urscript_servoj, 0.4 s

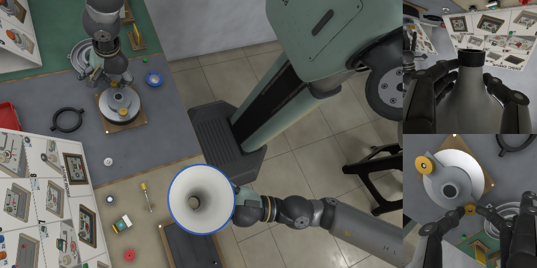R joints 109 18 -131 101 -53 12 -154, 519 -116 89, 0 0 -100, 80 -60 0, 17, tips 0 -17 145, 23 89 140, 0 17 147, -23 84 143. L joints 23 89 -96 132 55 4 -44, 427 282 174, 89 -44 -12, 45 89 3, 38, tips 0 29 145, 23 -24 146, 0 -26 147, -23 -34 146. Torso joints 752. Base. Camera 550 296 766, -30 -26 -92, -92 35 20
servoj([1.9085, 0.3208, -2.2800, 1.7588, -0.9318, 0.2054, -2.6835]) # right
rq_move(222) # right
set_thumb([0.000, -0.017, 0.145]) # right
set_index([0.023, 0.089, 0.140]) # right
set_middle([0.000, 0.017, 0.147]) # right
set_ring([-0.023, 0.084, 0.143]) # right
servoj([0.3979, 1.5613, -1.6745, 2.3113, 0.9619, 0.0737, -0.7671]) # left
rq_move(178) # left
set_thumb([0.000, 0.029, 0.145]) # left
set_index([0.023, -0.024, 0.146]) # left
set_middle([0.000, -0.026, 0.147]) # left
set_ring([-0.023, -0.034, 0.146]) # left
set_torso([0.752])
set_base([0.000, 0.000, 0.0000])

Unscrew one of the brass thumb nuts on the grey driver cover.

servoj([1.8910, 0.3302, -2.2510, 1.7529, -0.9617, 0.1965, -2.5326]) # right
rq_move(216) # right
set_thumb([0.000, -0.019, 0.145]) # right
set_middle([0.000, 0.019, 0.146]) # right
set_ring([-0.023, 0.083, 0.142]) # right
servoj([0.3981, 1.5614, -1.6740, 2.3121, 0.9611, 0.0728, -0.7675]) # left
rq_move(208) # left
set_thumb([0.000, 0.020, 0.142]) # left
set_index([0.023, -0.020, 0.145]) # left
set_middle([0.000, -0.019, 0.145]) # left
set_ring([-0.023, -0.029, 0.146]) # left
set_base([0.000, 0.000, 0.0003])
